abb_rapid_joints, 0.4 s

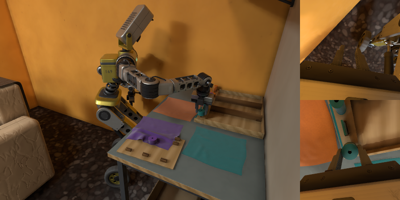R joints 84 65 -84 88 94 -81 -38, 488 -354 801, 11 18 -98, 86 -50 0, 41. L joints -62 15 0 125 0 -69 20, 30 288 510, -8 14 -99, 11 -98 -15, 30. Torso joints 264. Base. Camera 173 -1263 1321, 2 90 -44, 100 -3 -1
T_ROB_R: MoveAbsJ [83.7,65.1,-83.7,88.1,94.4,-80.9,-37.5], vmax, fine, tool0;
T_ROB_R: g_MoveTo 40.6;
T_ROB_L: MoveAbsJ [-62.5,14.6,-0.1,125.5,-0.3,-68.7,19.6], vmax, fine, tool0;
T_ROB_L: g_MoveTo 30.0;
Set_torso [263.6];
Set_base [0.0,0.0,0.0];

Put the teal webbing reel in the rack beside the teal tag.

T_ROB_R: MoveAbsJ [82.3,65.0,-84.0,87.9,93.8,-79.3,-37.8], vmax, fine, tool0;
T_ROB_R: g_MoveTo 34.7;
